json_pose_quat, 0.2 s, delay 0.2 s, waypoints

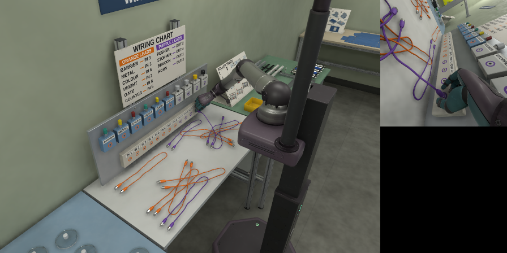R 634 -263 83, 50 14 -85, 12 97 23, 13, tips 14 27 124, 15 67 126, 6 43 72, -10 41 65, -22 40 58. Base. Camera -253 1022 1055, 49 -66 -58, -80 -59 0
{"arm": {"position": [0.634, -0.263, 0.083], "rotation": [0.252, 0.088, 0.959, 0.096], "gripper": 0.013, "thumb": [0.014, 0.027, 0.124], "index": [0.015, 0.067, 0.126], "middle": [0.006, 0.043, 0.072], "ring": [-0.010, 0.041, 0.065], "little": [-0.022, 0.040, 0.058]}, "base": [0.000, 0.000, 0.000]}

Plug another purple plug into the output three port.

{"arm": {"position": [0.584, -0.239, 0.121], "rotation": [0.208, 0.146, 0.964, 0.078], "gripper": 0.014, "index": [0.015, 0.066, 0.126], "middle": [0.006, 0.044, 0.074], "ring": [-0.010, 0.041, 0.066], "little": [-0.021, 0.039, 0.058]}, "base": [-0.001, 0.000, 0.000]}
